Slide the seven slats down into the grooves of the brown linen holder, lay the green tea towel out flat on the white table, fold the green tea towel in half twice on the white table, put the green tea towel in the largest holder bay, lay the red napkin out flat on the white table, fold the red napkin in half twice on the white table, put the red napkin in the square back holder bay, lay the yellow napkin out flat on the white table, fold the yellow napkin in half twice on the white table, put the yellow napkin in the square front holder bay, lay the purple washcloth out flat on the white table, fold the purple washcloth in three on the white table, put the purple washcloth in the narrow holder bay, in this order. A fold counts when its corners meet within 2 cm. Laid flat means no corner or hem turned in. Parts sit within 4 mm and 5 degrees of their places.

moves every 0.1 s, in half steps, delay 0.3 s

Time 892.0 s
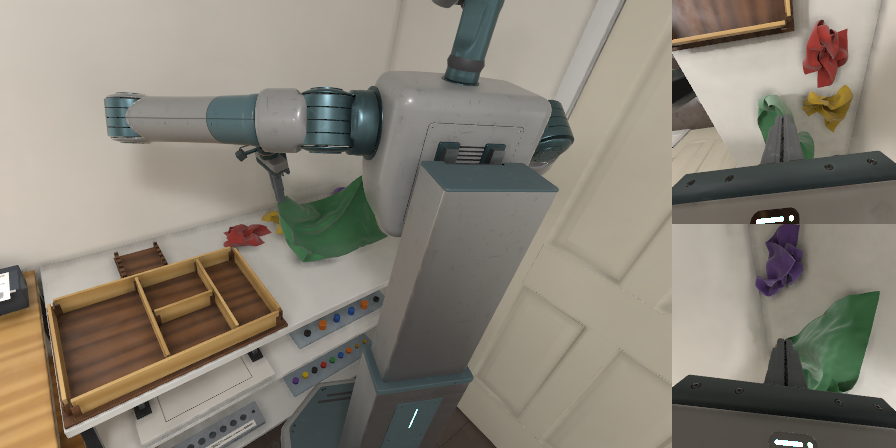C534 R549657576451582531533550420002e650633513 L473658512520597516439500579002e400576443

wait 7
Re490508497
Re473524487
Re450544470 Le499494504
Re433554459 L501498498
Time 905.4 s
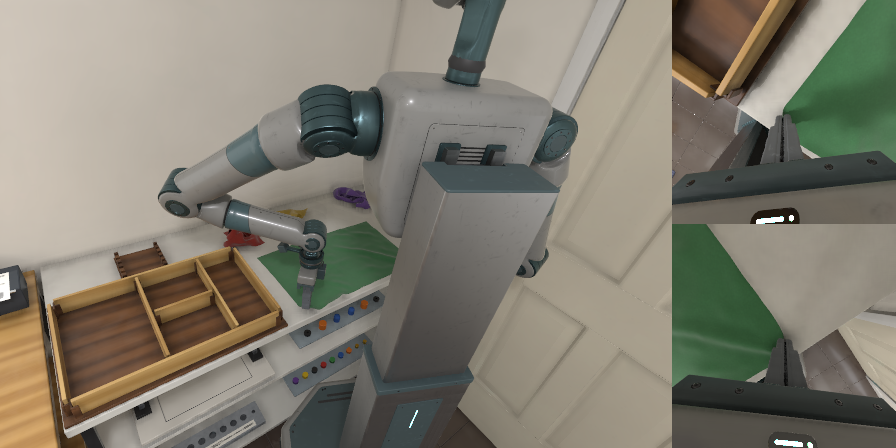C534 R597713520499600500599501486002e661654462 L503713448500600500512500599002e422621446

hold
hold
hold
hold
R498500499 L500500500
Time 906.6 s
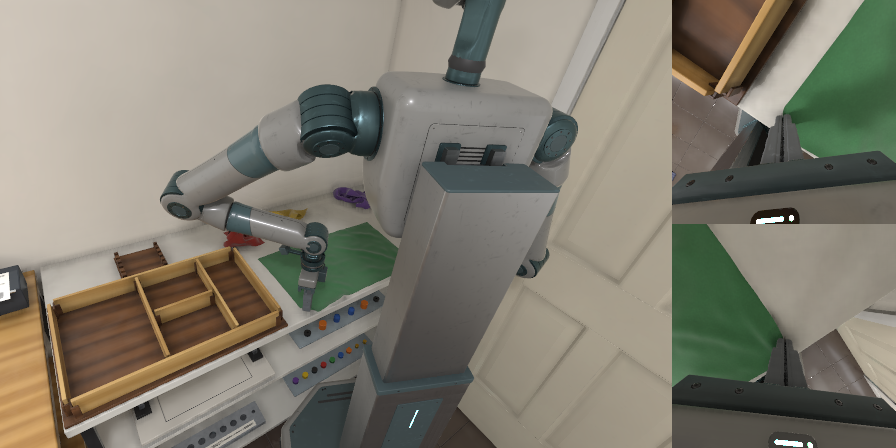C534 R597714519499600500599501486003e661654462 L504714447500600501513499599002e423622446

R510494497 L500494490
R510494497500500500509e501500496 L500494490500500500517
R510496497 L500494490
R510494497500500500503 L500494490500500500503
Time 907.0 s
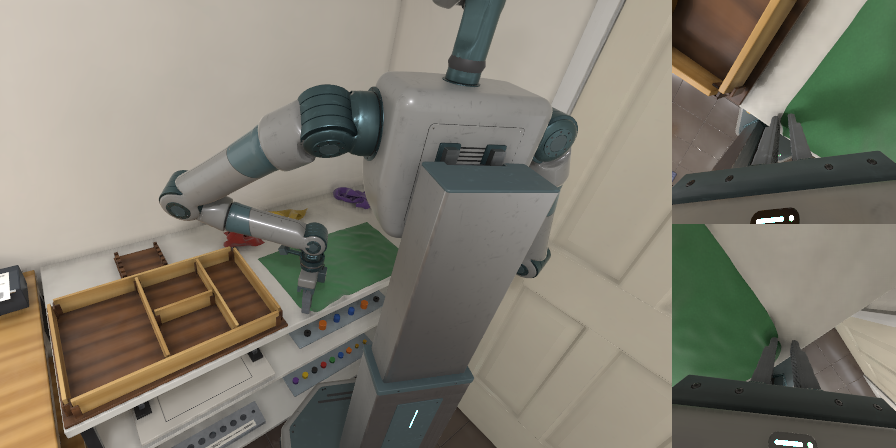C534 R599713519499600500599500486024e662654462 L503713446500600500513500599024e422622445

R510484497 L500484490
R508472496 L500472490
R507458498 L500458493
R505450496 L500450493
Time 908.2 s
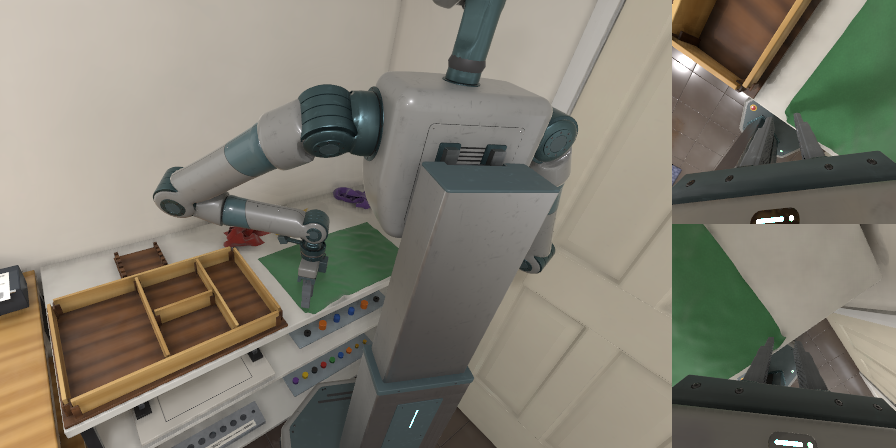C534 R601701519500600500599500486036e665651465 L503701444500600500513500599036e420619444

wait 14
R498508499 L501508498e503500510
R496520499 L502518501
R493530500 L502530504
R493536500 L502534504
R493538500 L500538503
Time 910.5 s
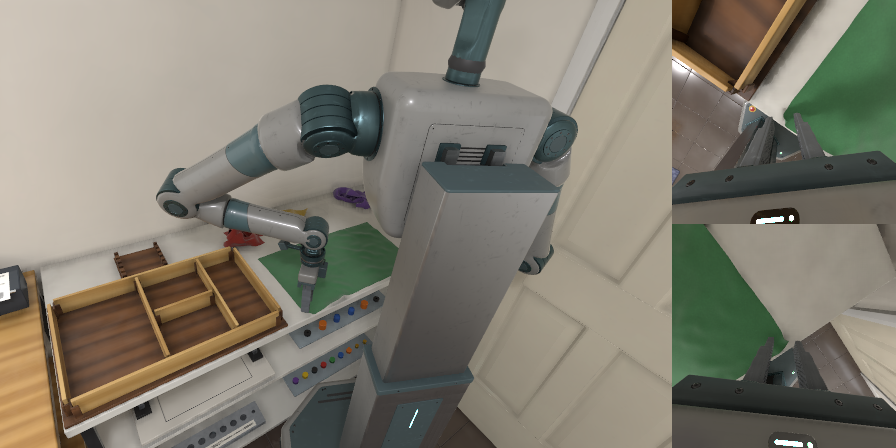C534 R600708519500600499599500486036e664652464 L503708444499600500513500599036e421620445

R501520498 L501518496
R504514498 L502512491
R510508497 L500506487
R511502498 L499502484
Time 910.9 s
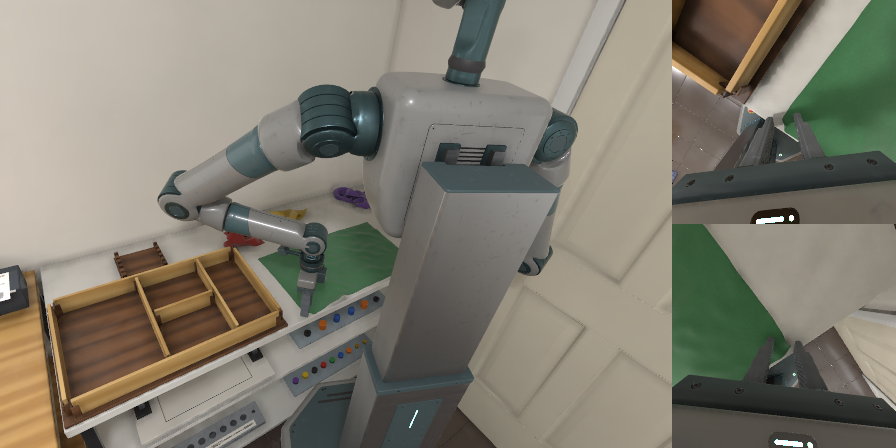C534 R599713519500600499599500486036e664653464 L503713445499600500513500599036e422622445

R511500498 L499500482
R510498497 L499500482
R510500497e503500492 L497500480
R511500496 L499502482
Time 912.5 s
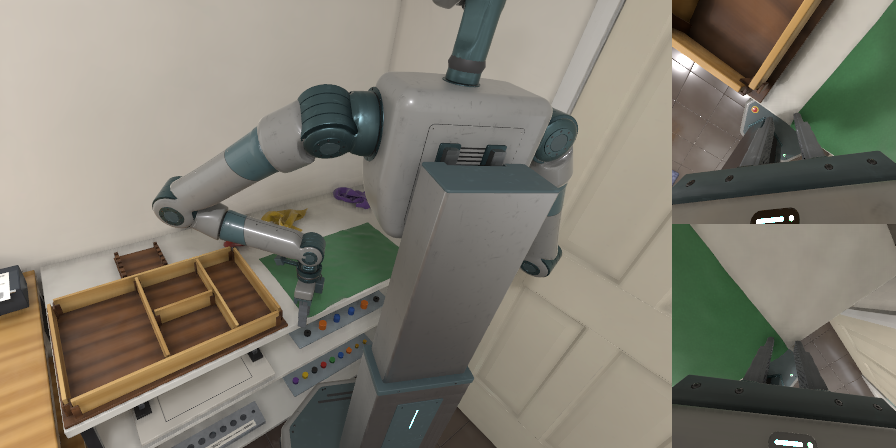C534 R605715518499600499599501486036e668651461 L502715437500600501513499599036e421623439

R501456498 L500458497
R501458498e498498509 L500460497e496488509
R503464500 L498466499
R502476497 L501476498
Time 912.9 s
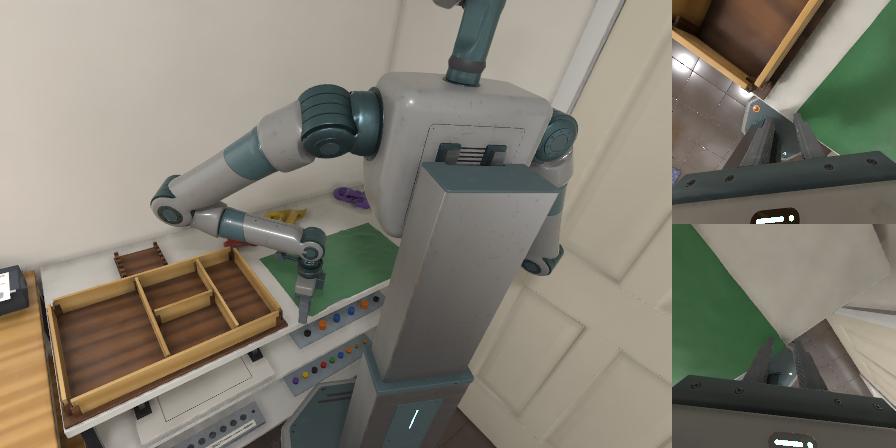C534 R606710518499600500599501486036e669650462 L502709436500600500513500599036e420622439

hold
hold
R501498498
hold
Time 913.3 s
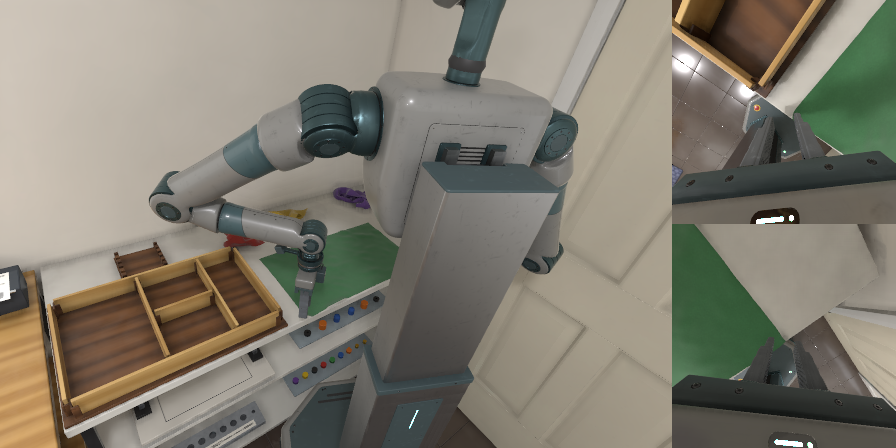C534 R606704518499600500599501486036e670650463 L502704437500600500513500599036e419620440

hold
L503508502
L508518506
L512528511
L512532511
L510530507
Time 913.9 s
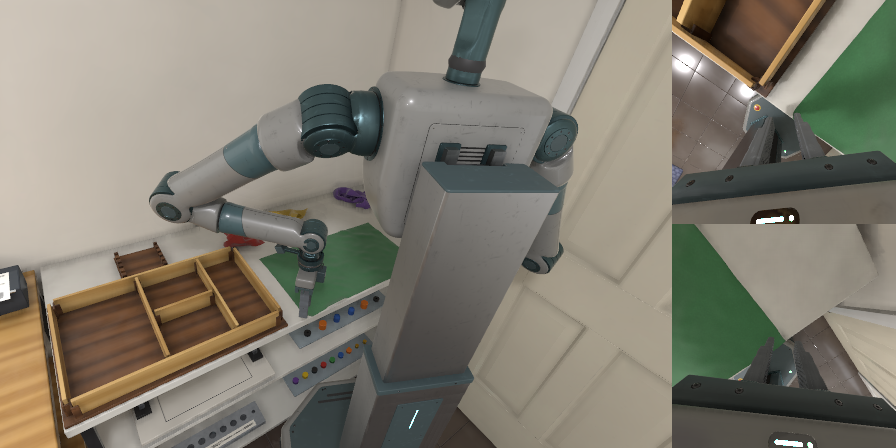C534 R606704518500600499599500486036e670650463 L502704437500600500513500599036e420620440

L506526502
L503522500
L500518497
L499512492
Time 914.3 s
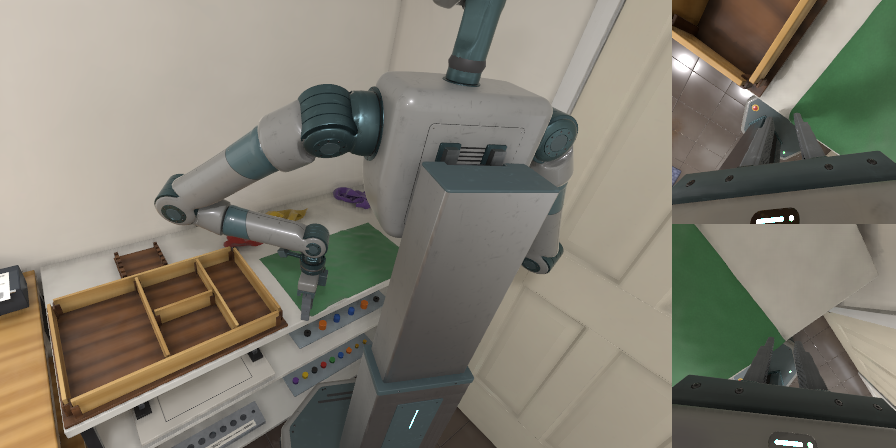C534 R606704518500600499599500486036e670650463 L504709438499600500513500599036e422623441

L500506487
L499504484
L499502484
L498502486
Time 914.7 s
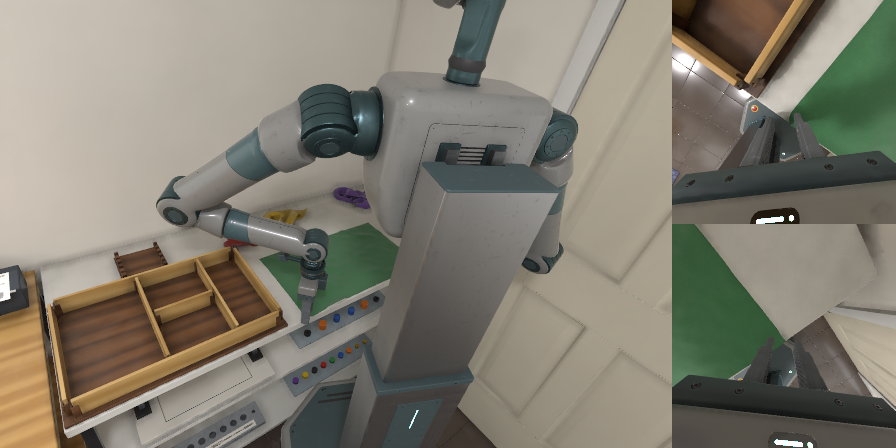C534 R606704518500600499599500486036e670650463 L504713438499600500513500599036e422624441

L498502486
L498504486
L498506489
L499508492
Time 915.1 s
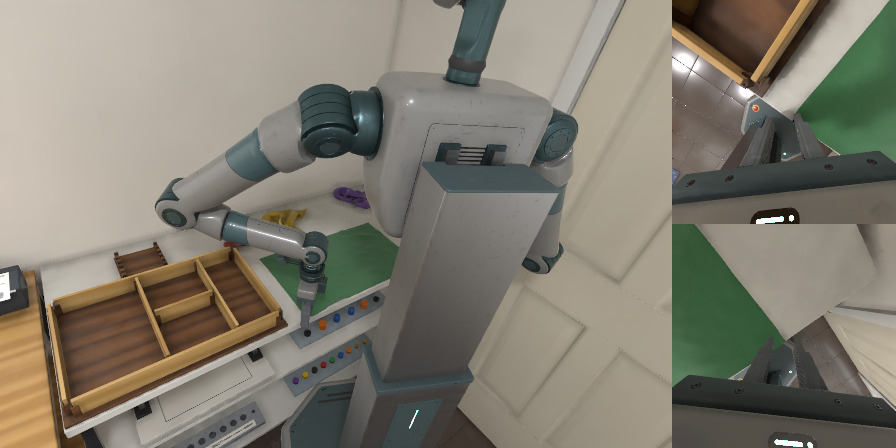C534 R606704518500600499599500486036e670650463 L504713436500600500513500599036e422624439

L499508494
L501508496
L502508497
hold
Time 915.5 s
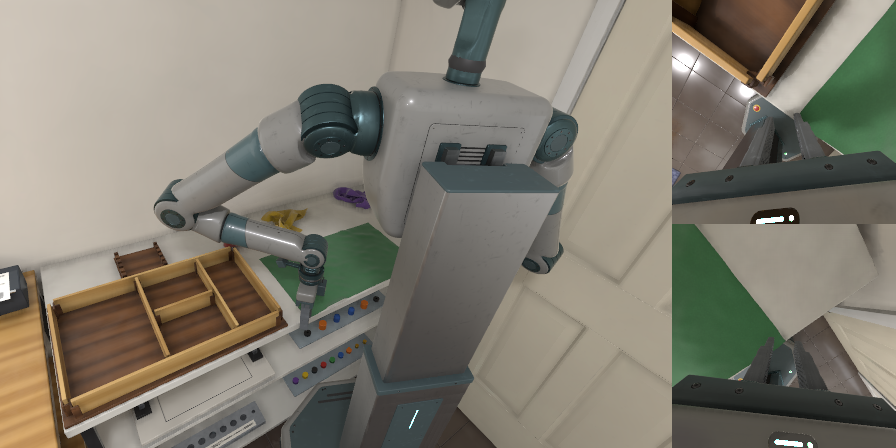C534 R606704518500600499599500486036e670650463 L504714434500600500513500599036e422624438

L500506497
L498496499
L499484502
L499470504
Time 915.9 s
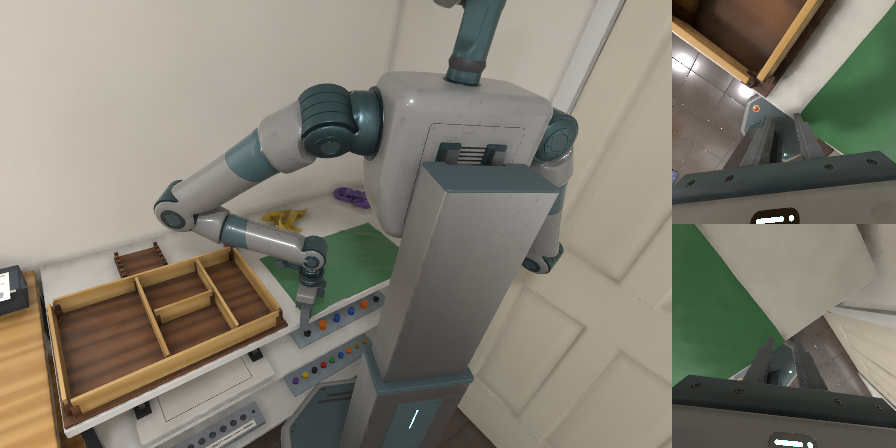C534 R606704518500600499599500486036e670650463 L504715434500600501513499599036e422624437

L498460506
L500456507
L498456506e493486515
L499460504
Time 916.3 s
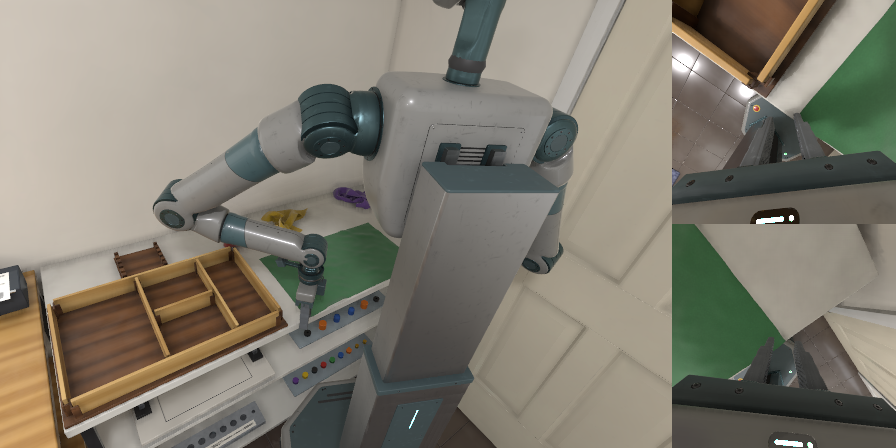C534 R606704518500600499599500486036e670650463 L503713435500600501513499599036e422624438

L499464504
L499476502
hold
hold
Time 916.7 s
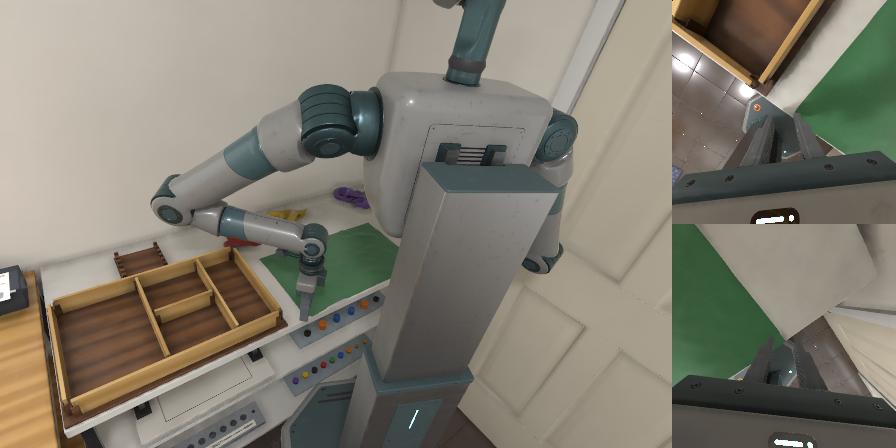C534 R606704518500600499599500486036e670650463 L503707436500600500513500599036e420621439

hold
R494500505500506500500 L496500509500494500500
R485500513500514500500 L493500520500484500500
R473500525500526500500 L485500533500474500500
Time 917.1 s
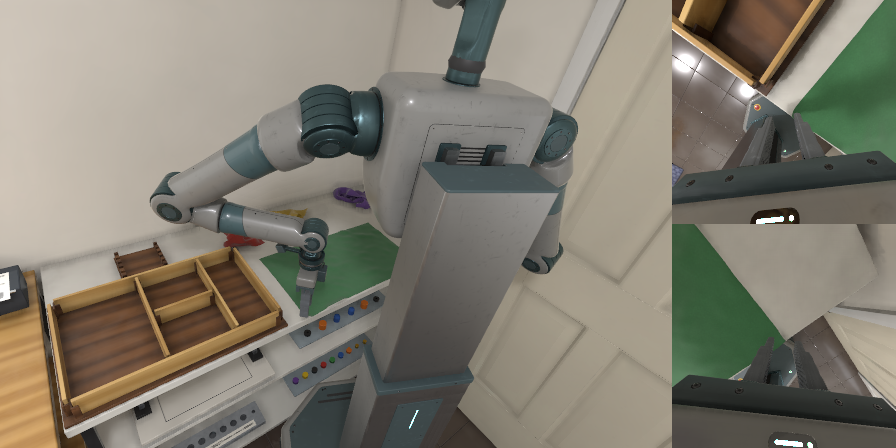C534 R606704518500600499599500486036e670650463 L503703436500600500513500599036e420621440

R463500535500536500500 L480500545500464500500
R458500538501542498500 L476500552500458500500
R457500540501544498500e422526516 L475500556500456500500
R457500540501544498500e422524516 L473500558502456501500
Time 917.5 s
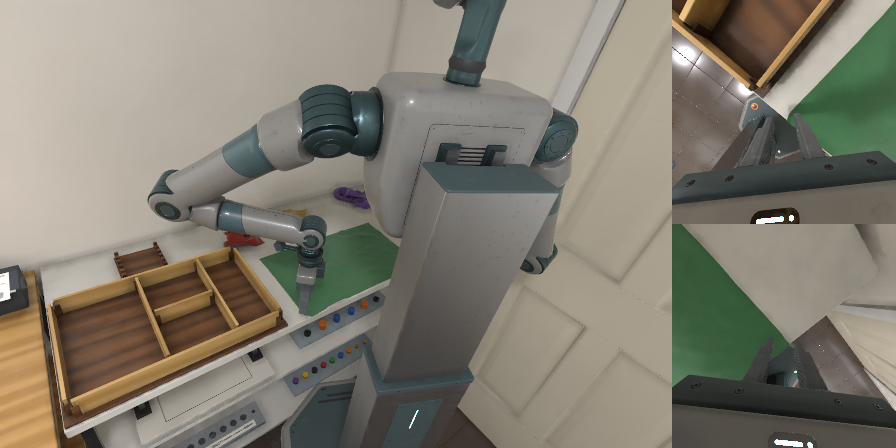C534 R603704521499600499597500477036e666651464 L501703440499600500503500600036e419619440

R458498538502544501500e422522516 L476500557502456501503
R458500538502544501500 L475500556502456501500
R457498540502544501500 L475500556501456498496
R457498540500544500500 L475500556501456498500
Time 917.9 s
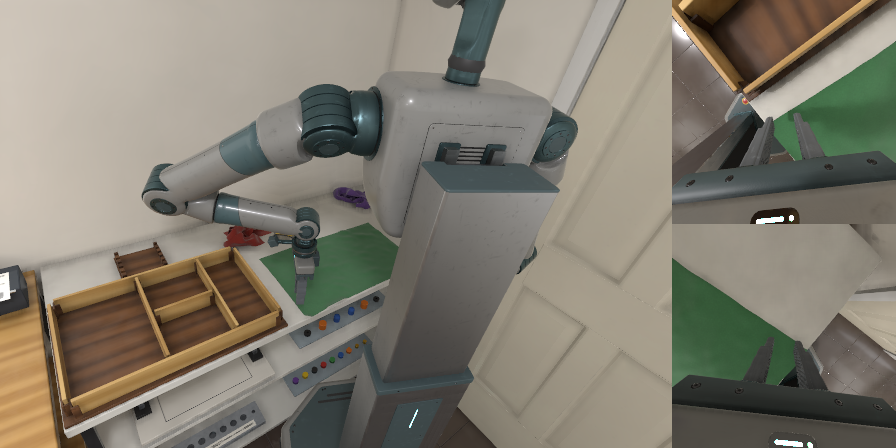C534 R596705528500600499588500453036e654655467 L496703450499600500478500597037e416615439

R457498540501544498500 L476500555500456500500
R457500540501544498500 L475500556500456500500
R457500540501544498500 L475500556502456501500
R457500540502544501500 L473500558502456501500e494486511
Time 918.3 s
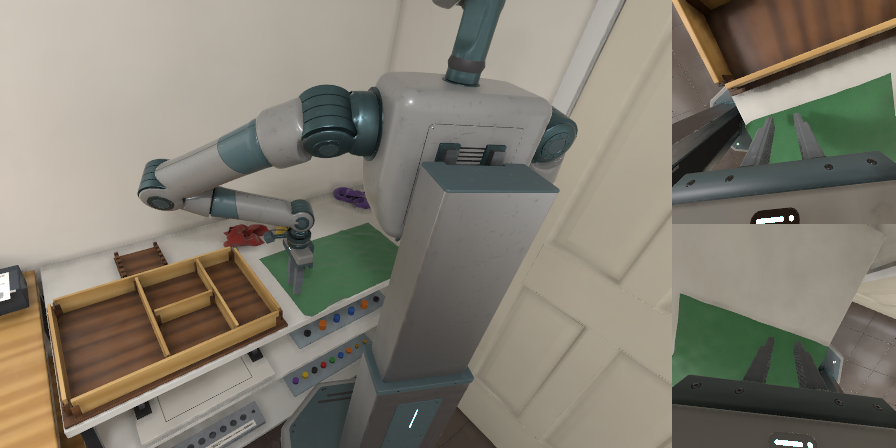C534 R588704535499600499573500432036e642658470 L492704459500600500453500589035e414612439

R457500540502542501503 L475500556502456501500
R458498541502542501500 L475500556500456500500
R460498540500544500495e426494521 L476502555500456500500
R458498541501544498500e425492523 L475500556500456500500
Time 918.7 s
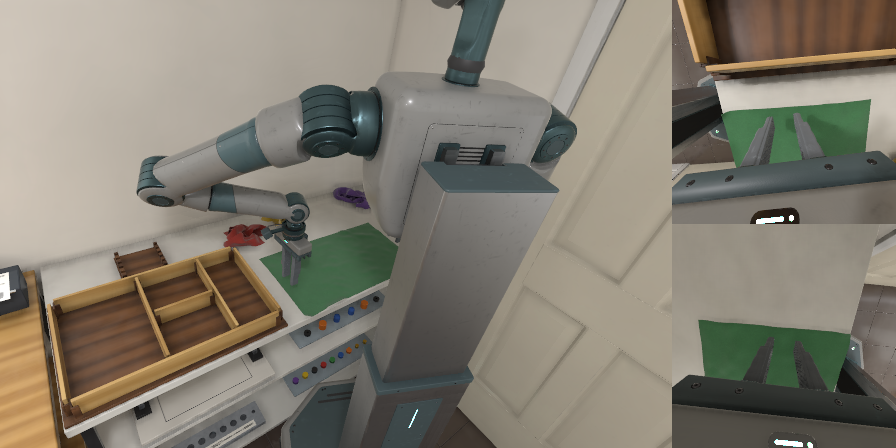C534 R581705542500600500553500415036e630659474 L487704469499600500432499574035e413610440

R457498540501544498500e425490523 L475500556502456501500
R457498540503544500500 L475498556502456501500
R458498541502544501500 L475498556502456501500
R458498541502544501500 L475498556500456500500
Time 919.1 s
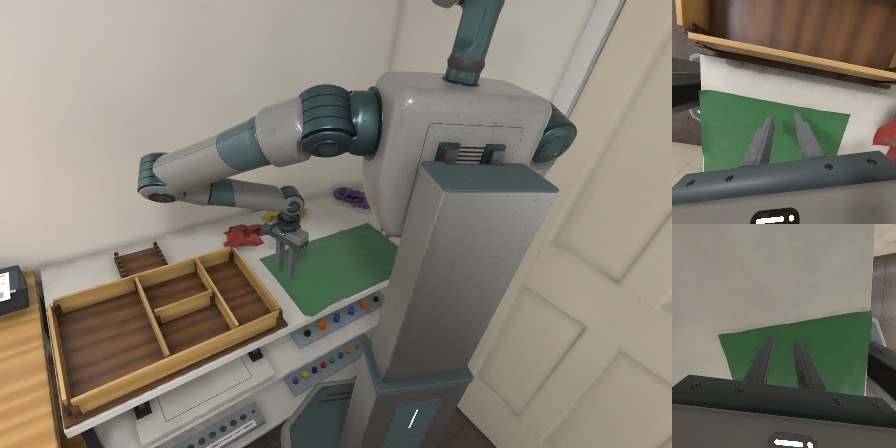C534 R574705549500600500530500405034e618658477 L483705479499600499416500554035e412609441

R460500540500542500500 L476500555501458498500
R458506538500538500500 L476504555503462500500
R459512537501530498500 L477512553502470501500
R463520532503520500500 L480522550502480501500
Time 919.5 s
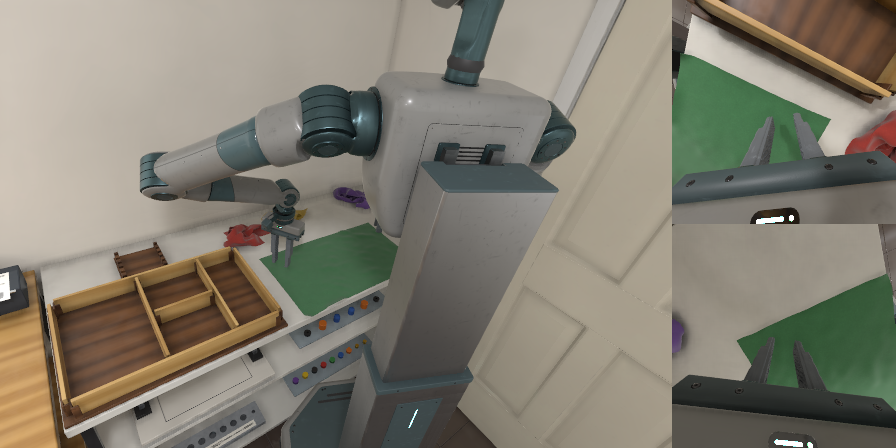C534 R566705556500600500505500400034e606656481 L478705488499600499405499530035e412609443

R469530527 L483530545
R480532520 L489532532
R490530510 L494530518
R496526505 L500526507
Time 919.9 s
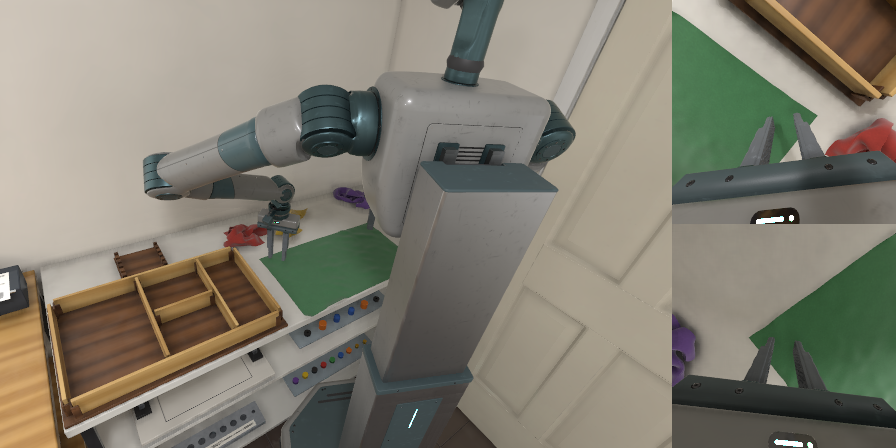C534 R559708562500600500488500401034e598653486 L474707497499600500401499514035e413609445

R500524500 L503524500
R501520498 L501518498
R503516500 L501514498
hold
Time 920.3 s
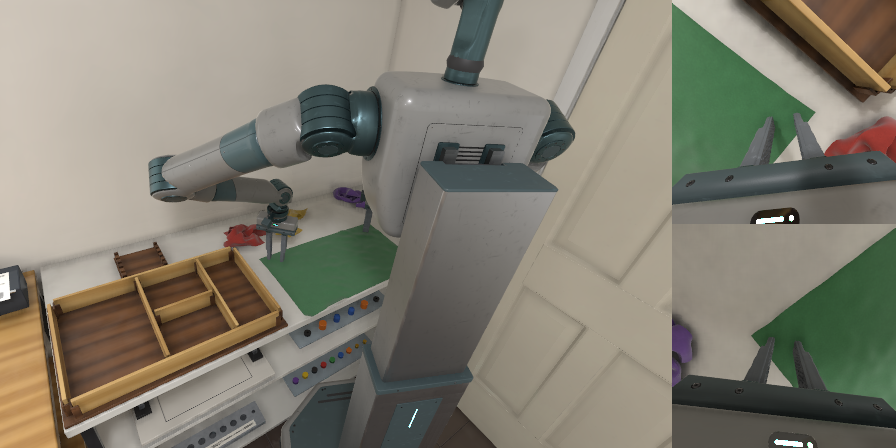C534 R557713564500600501487501401034e596651488 L472713501499600500401499513035e415612446

hold
L501502498500500500497
L501502498500500500496
hold
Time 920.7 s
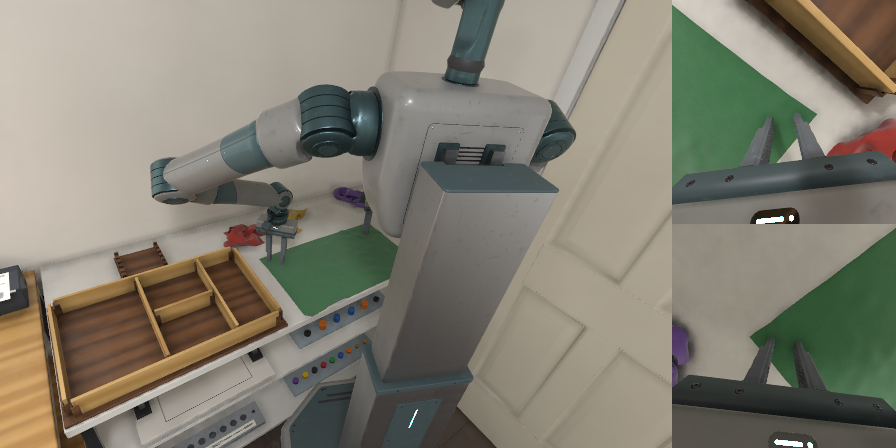C534 R557715564500600501487501401034e596651488 L472715501499600500401499513035e416613447

L501502498498500499503
hold
hold
hold
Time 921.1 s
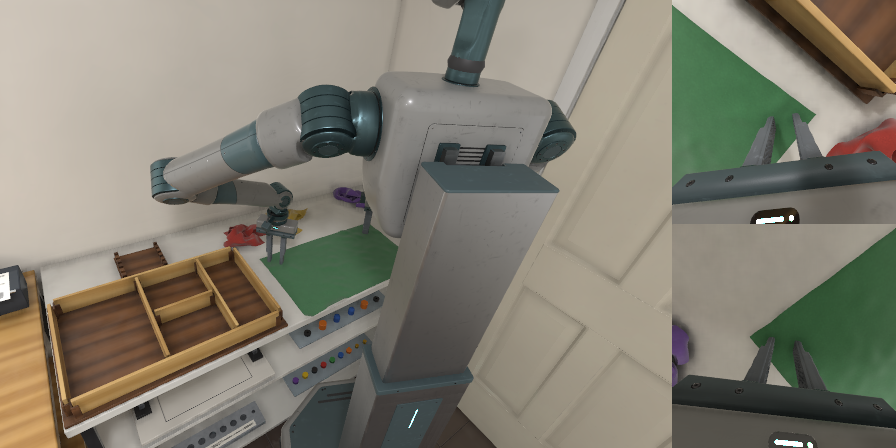C534 R557715564500600501487501401034e596651488 L472715501499600501401499513034e416613447

R502506501 L499502502
R499506504 L499502504
R497508508 L496504509e502496511
R494508511 L493504512
R490508513 L490504513
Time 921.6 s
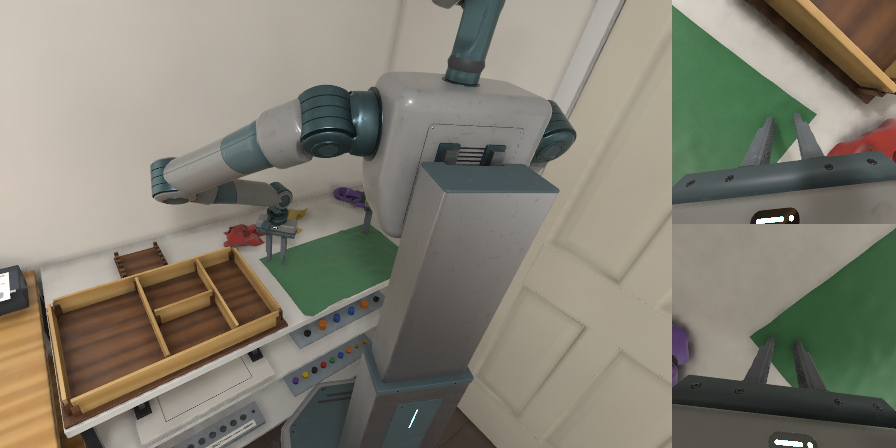C534 R557715564500600501487501401034e596651488 L472715501500600500401500513034e416613447

R489508514 L489504514
R490508513 L489504514
R490508513 L491504516
R490508513 L491506516
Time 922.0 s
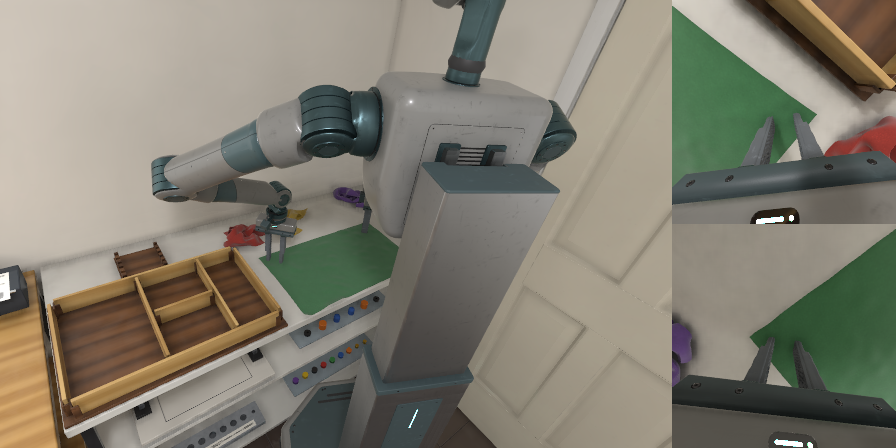C534 R556715566500600501487501401034e595650490 L471715502499600500401499513034e416612448

R490506513 L491506516
R490506513 L489506514
R490506513 L489506514
R492506511 L490506513500500500500
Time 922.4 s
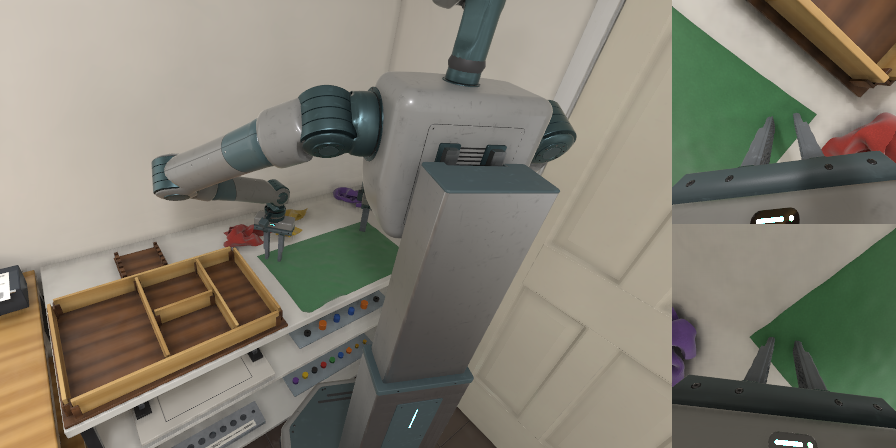C534 R554715568500600501487501401034e593648492 L470715504499600500401499513034e416612449

R494506508 L493506510
hold
hold
hold
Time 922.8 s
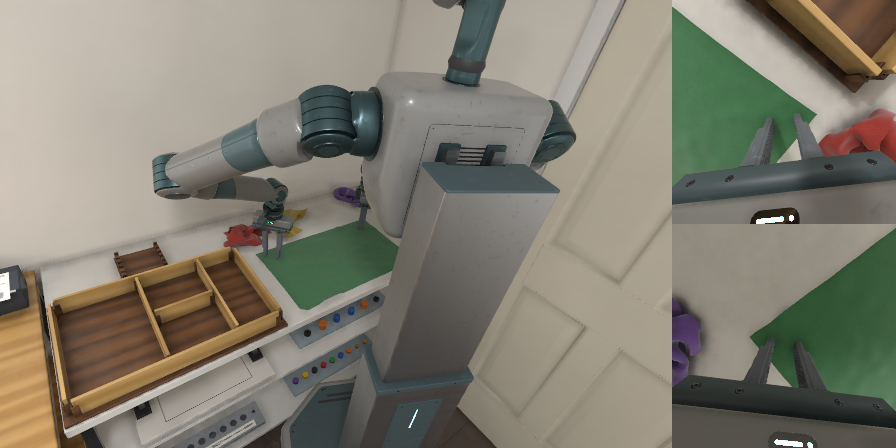C534 R552715571500600501487501401034e592647495 L468715507499600500401499513034e416611450

R502500501 L500502500
R502492501 L500496503
R502482501 L500486503
R503470502 L498476503
R507466510 L487468500
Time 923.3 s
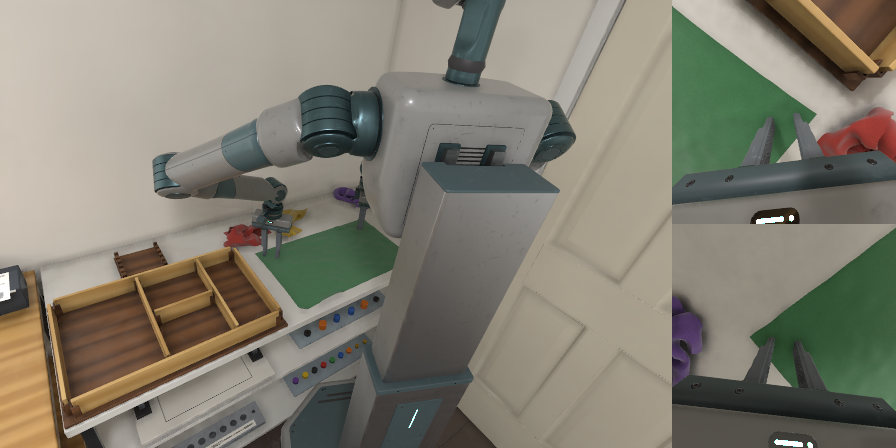C534 R551715571500600501487501401034e591646495 L467715508499600500401499513034e416611450

R510468523 L474468501
R512474540 L459474501
R512478550 L452478504
R512484547 L452484504
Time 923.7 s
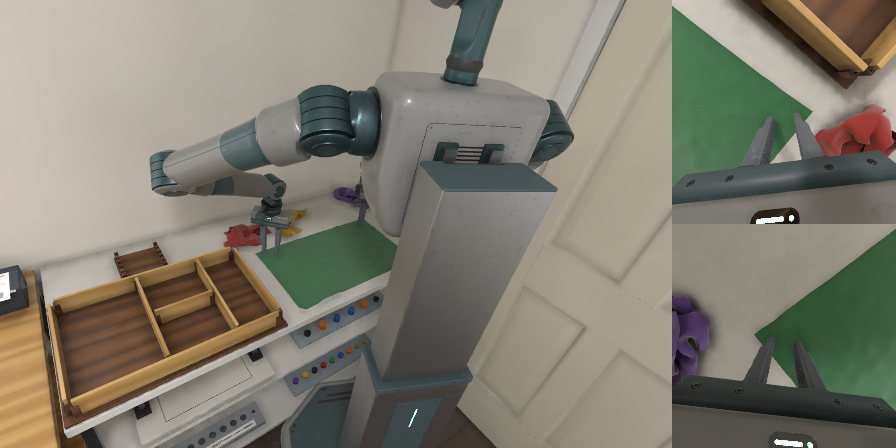C534 R552711573500600501487501401034e591646496 L466711508499600500401499513035e415610450

R510486536 L463486502
R507490520 L478492499
L491494498
hold
